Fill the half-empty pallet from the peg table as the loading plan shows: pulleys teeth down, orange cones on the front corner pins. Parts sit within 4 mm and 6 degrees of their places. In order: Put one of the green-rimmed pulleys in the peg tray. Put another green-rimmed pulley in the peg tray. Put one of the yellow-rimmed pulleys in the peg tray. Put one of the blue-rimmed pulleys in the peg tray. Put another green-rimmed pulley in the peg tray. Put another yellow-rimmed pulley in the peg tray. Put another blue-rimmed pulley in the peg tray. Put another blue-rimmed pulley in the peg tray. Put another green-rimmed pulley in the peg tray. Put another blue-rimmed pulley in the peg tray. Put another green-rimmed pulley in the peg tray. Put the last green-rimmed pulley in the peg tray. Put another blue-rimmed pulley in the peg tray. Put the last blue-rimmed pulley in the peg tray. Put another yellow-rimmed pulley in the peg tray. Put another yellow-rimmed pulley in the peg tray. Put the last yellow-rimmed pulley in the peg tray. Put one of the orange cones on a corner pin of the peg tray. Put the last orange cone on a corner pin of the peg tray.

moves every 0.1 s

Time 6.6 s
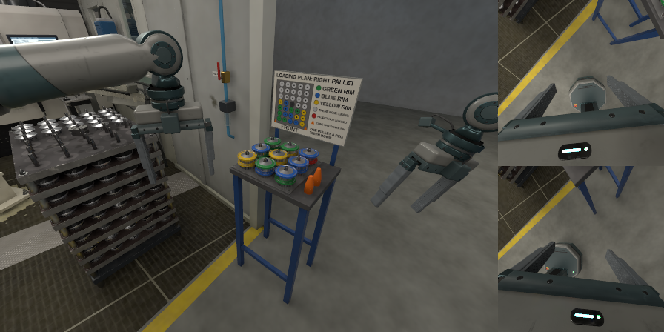C532 R600595350471595506595528514128e663544273 L463573353500600500596500527128e397517300

R473512506501493504500e496535525
R471510507501493504500e494532528
R468508508502492503500e491530530
R466506509502492502500e489526532 Le502500501
R464503510502491502500e488523534
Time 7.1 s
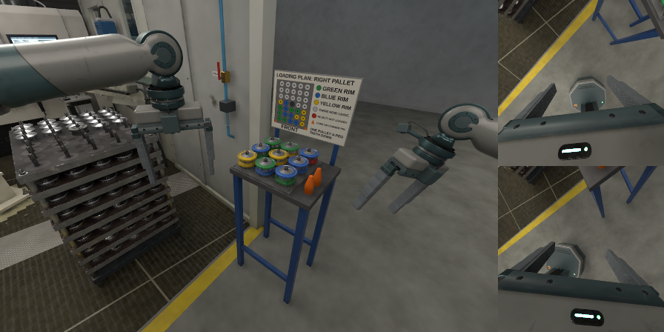C532 R589599353465594505591533524128e661556283 L463573353500600500596500527128e397517300

R462502511502491501500e485518538
R458500512502491501500e482514541
R457499512502492500500e480509541
R457497512502493499500e478506541
R456496511502493499500e476501542
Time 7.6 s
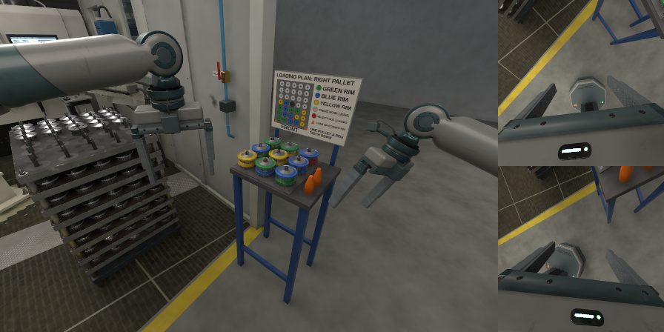C532 R573600358464593503588533535128e654561298 L463573353500600500596500527128e397517300

R455495511501494498500e474499542
R454494510501495498500e472494542
R455493510501495497500e470489542
R456493509502496496500e469485539 Le502503502
R459491508502496495500e469482536
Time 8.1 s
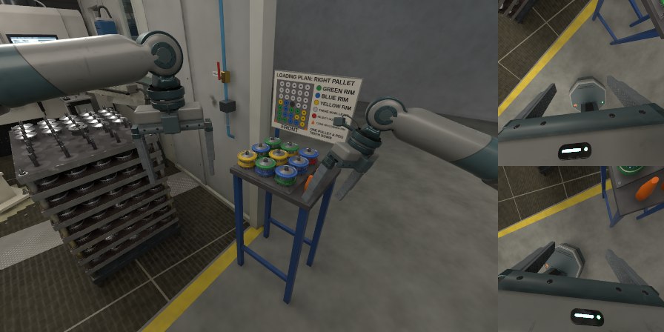C532 R556598362467595501586529542128e644558314 L464573353500600500596500527128e398517300

R461490507502497494500e469480534
R464490506503498494500e469479531
R467490506503498494500e469476528
R471490505503499494500e471475524
R474489505503499494500e472474521
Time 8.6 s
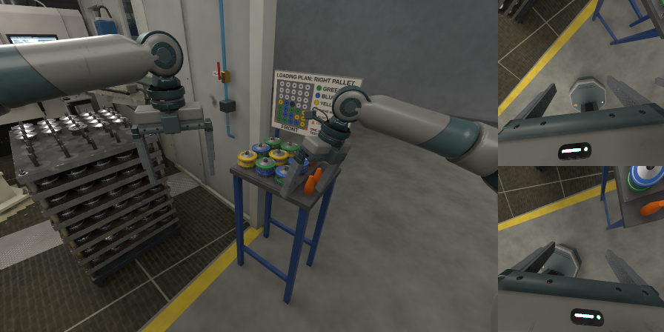C532 R542595365475597503587521546128e632549326 L464573353500600500596500527128e398517300

R477489504504499494500e473473518
R480489504504499494500e476475515
R482489504504500494500e477475513
R485490503504500494500e479478511
R487491503504500495500e481480509
